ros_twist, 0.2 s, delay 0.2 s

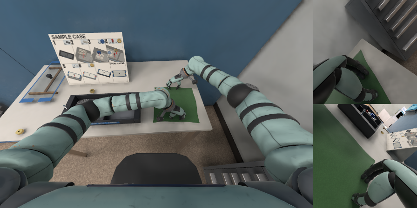R 592 -117 863, 0 0 -100, 3 100 0, 35, tips 13 15 105, 18 63 105, 4 63 105. L 367 -112 863, 0 0 -100, 0 100 0, 35, tips 13 -15 105, 18 -63 105, 4 -63 105. Base. Head 0 52. Camera 114 -1 1396, 55 0 -84, 0 -100 0

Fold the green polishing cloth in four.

right_twist: {linear: {x: -0.001, y: 0.000, z: -0.002}, angular: {x: 0.00, y: 0.00, z: 0.00}}
right_gripper: {position: 0.033}
right_thumb: {thumb_x: 0.000, thumb_y: 0.011, thumb_z: 0.000}
right_index: {index_x: 0.000, index_y: -0.011, index_z: 0.000}
right_middle: {middle_x: 0.000, middle_y: 0.000, middle_z: 0.000}
left_twist: {linear: {x: 0.000, y: 0.000, z: 0.000}, angular: {x: 0.00, y: 0.00, z: 0.00}}
left_gripper: {position: 0.033}
left_thumb: {thumb_x: -0.001, thumb_y: -0.011, thumb_z: 0.000}
left_index: {index_x: 0.004, index_y: 0.010, index_z: 0.000}
left_middle: {middle_x: 0.000, middle_y: 0.006, middle_z: -0.001}
cmd_vel: {linear: {x: 0.000, y: 0.000}, angular: {z: 0.00}}
head: {pan: 0.00, tilt: 0.00}
